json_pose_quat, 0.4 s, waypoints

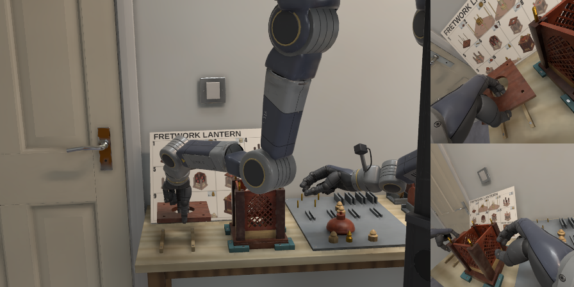R 368 -69 145, 50 71 -49, 86 -46 22, 15, tips 15 32 124, 23 61 126, 6 62 126, -10 40 66, -22 39 60. L 559 218 77, 0 0 -100, -90 44 0, 35, tips 15 -21 124, 24 -71 126, 6 -71 125, -10 -41 57, -22 -41 52. Base. Camera -662 887 581, 82 -53 -21, -54 -84 -3
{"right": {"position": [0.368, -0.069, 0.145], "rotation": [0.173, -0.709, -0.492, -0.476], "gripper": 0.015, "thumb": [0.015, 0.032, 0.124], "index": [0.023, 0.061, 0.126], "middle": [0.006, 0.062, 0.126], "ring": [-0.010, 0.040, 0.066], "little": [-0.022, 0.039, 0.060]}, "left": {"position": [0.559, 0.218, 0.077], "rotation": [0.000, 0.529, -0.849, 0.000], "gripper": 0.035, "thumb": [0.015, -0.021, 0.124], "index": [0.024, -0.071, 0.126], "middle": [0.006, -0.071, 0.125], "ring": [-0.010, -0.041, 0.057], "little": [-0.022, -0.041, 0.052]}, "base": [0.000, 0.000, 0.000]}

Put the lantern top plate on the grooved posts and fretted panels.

{"right": {"index": [0.023, 0.062, 0.126], "little": [-0.021, 0.039, 0.060]}, "left": {"position": [0.537, 0.207, 0.169], "rotation": [0.000, 0.525, -0.851, 0.000], "gripper": 0.020, "thumb": [0.018, -0.058, 0.111], "index": [0.022, -0.051, 0.120], "middle": [0.006, -0.053, 0.118], "ring": [-0.010, -0.044, 0.056], "little": [-0.022, -0.042, 0.050]}}
